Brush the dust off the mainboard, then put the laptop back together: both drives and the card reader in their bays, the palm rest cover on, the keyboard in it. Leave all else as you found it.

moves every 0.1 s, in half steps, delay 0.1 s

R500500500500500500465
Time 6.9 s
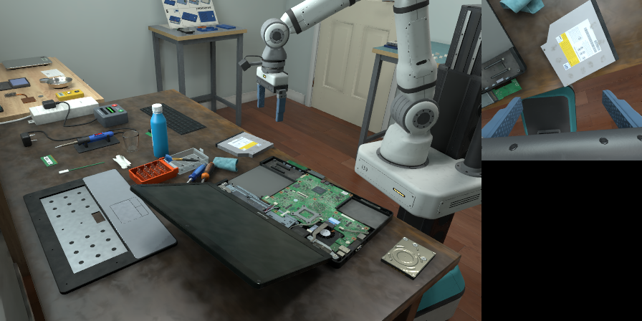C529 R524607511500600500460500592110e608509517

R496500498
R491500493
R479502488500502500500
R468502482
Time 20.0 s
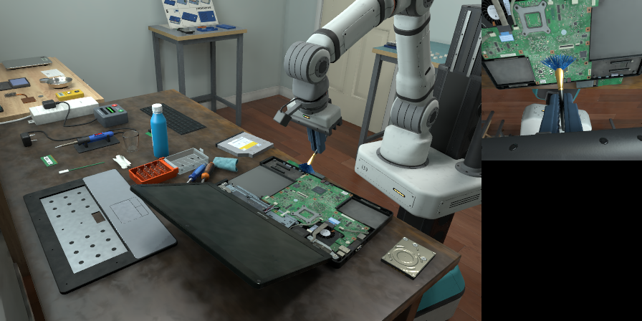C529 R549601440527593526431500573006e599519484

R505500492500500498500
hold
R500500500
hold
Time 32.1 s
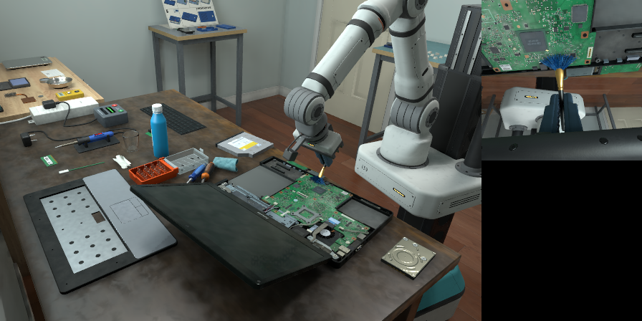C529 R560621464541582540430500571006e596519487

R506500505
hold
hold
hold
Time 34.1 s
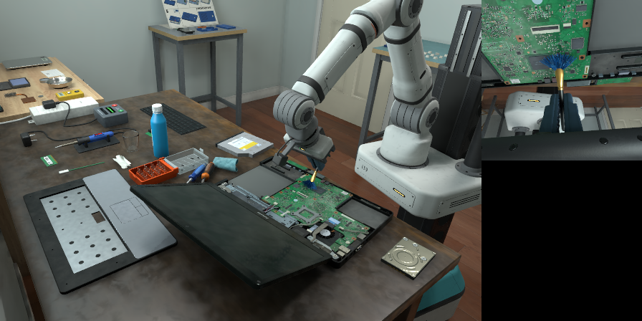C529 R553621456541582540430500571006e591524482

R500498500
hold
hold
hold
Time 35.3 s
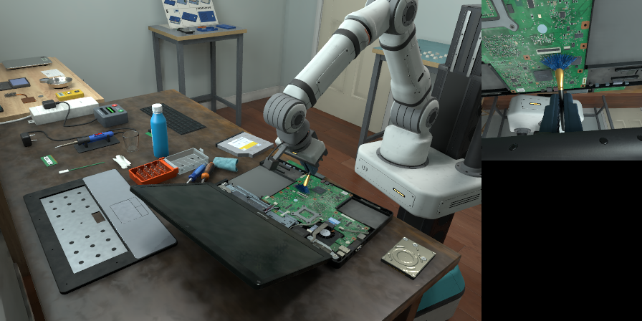C529 R546620450541581541430500571006e585530477

R465510466
R467516468
R465514468
R461514466
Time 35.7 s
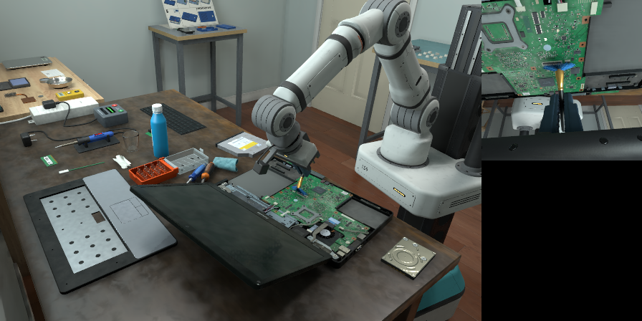C529 R540619444542580542430500571006e581536473

R463514468
R467512470
R467508470
R470502477
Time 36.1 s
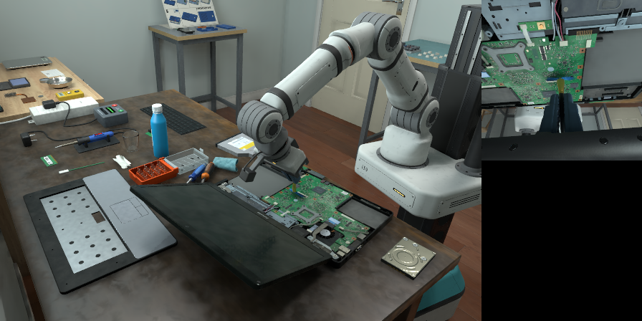C529 R533620438542581541430500571006e576543469

R471504487
R472504497
R475504509
R480504522
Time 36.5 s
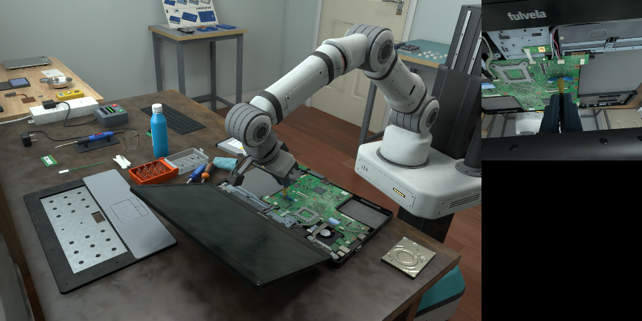C529 R527620435541582540430500571006e572548468

R493504529
R505502531
R516504534
R524506535
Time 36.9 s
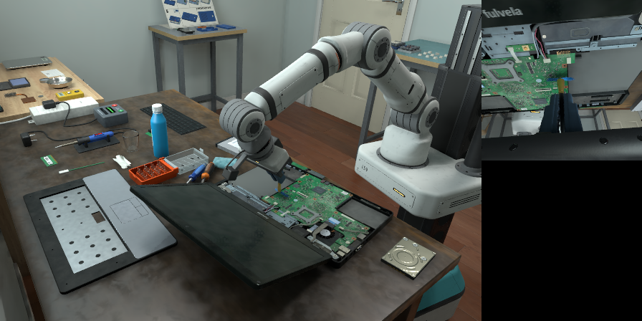C529 R526620441541582540430500571006e574544471

R529506533
R534510536
R534510538
R534510536
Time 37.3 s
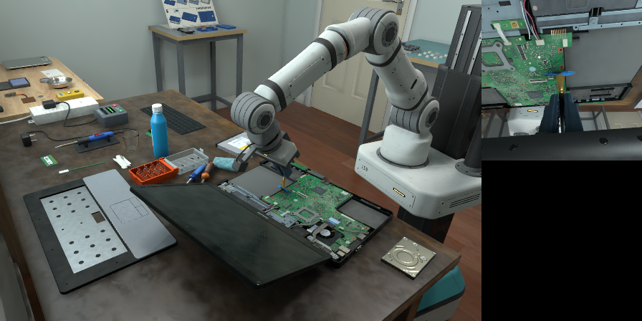C529 R532620447540583539430500571006e578536476

R533508534
R531506533
R530508535
R532508536
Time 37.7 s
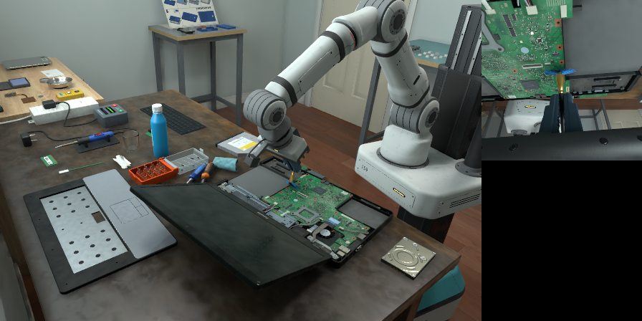C529 R538620453540583539430501571006e583530480

R535508534
R535508534
R533508534
R532508536
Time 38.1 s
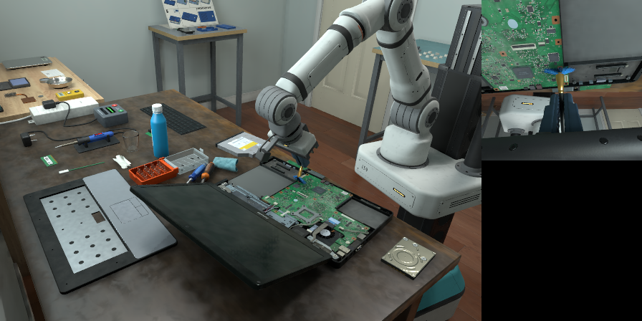C529 R545619460540583540429500571006e588525484

R529508533
R531500531
R531500527
R529500525
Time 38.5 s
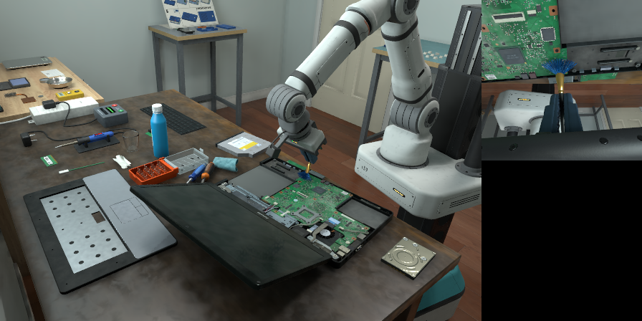C529 R551621467541582540430500571006e592521488

R528500517
R529500509
R531502495
R530500485
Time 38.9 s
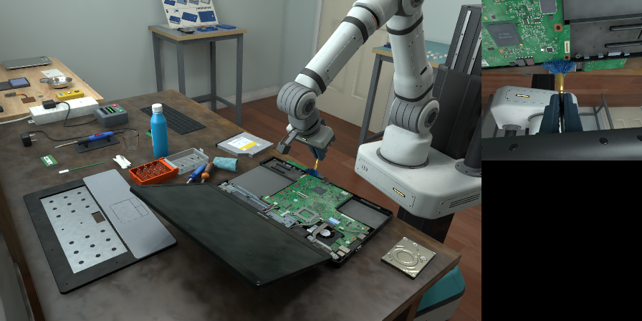C529 R558621470541582540430500571006e596519490

R529500477
R523500474
R511500471
R501498470
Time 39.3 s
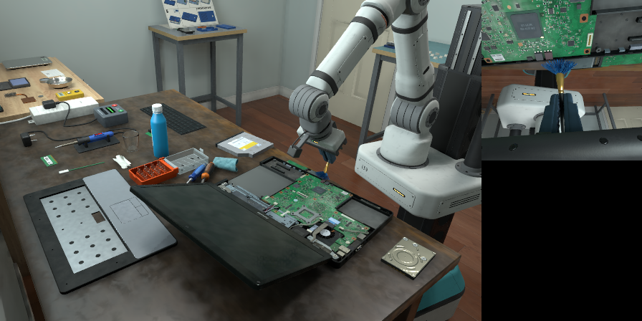C529 R563621465540582540430500571006e598518488

R487500468
R476504463
R468512460
R474516465
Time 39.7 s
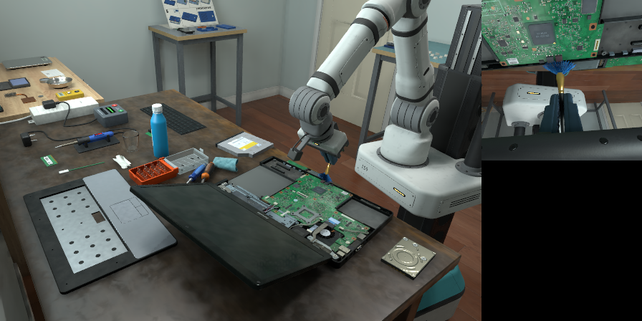C529 R560619458540582541430499571006e595521484

R473512471
R471512471
R473506471
R469504471
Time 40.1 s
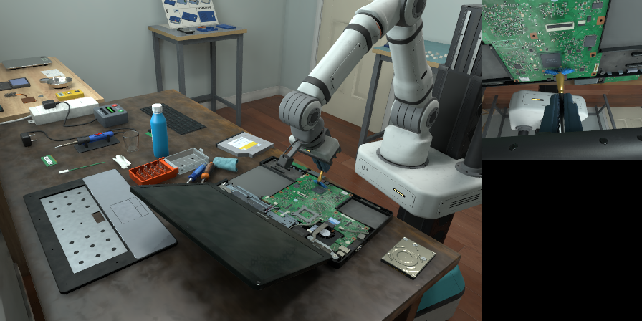C529 R555620452542581541430500571006e590526479

R465504466
R465504466
R465504468
R467506470
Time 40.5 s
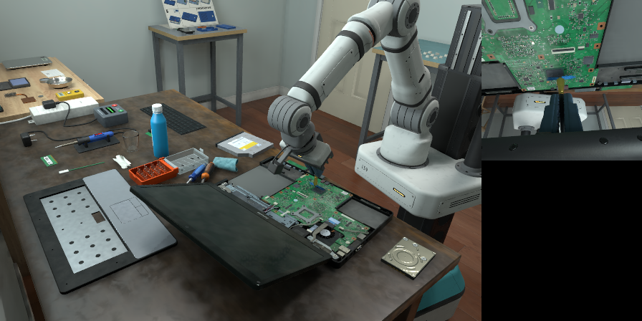C529 R548620446541581541430500571006e586531475

R469506471
R471504471
R471502471
R469504471
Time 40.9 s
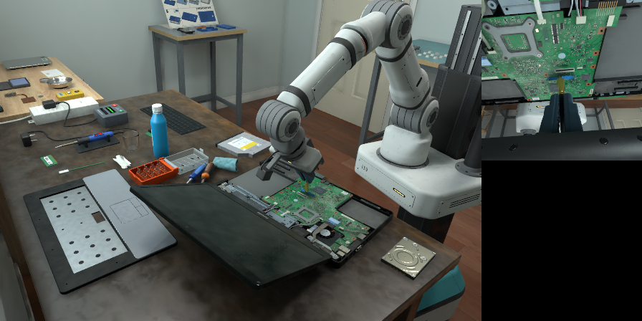C529 R542620439541582541430500571006e582537471

R467504470
R467504468
R477500471
R485500472
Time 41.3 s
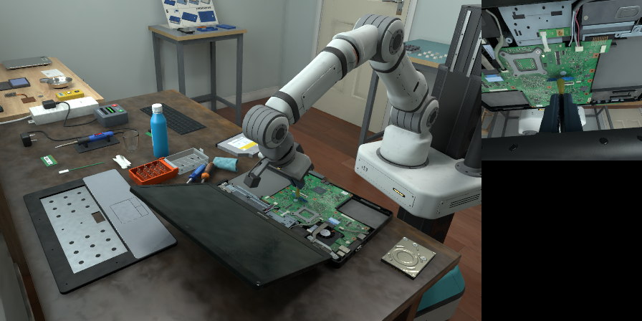C529 R535621433541582540430500571006e577544467

R496500477
R507500487
R518500498
R525500507
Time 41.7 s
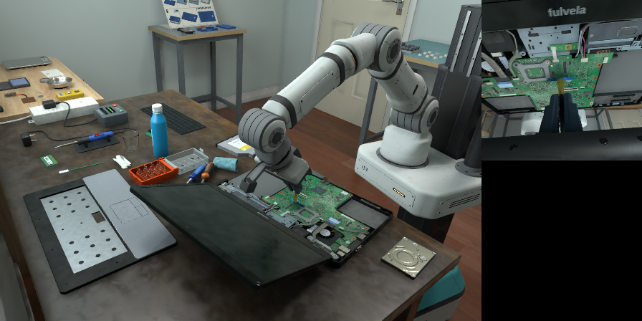C529 R535620429541582541429500571006e578545465

R530502519
R529502527
R529502529
R529502529
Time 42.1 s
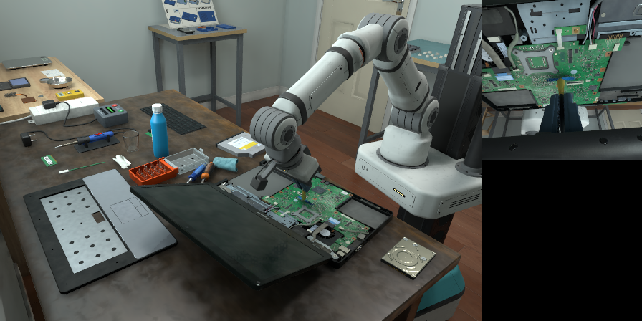C529 R541621433541582540430500571006e582538469

R529500529
R534504536
R530506537
R531508533
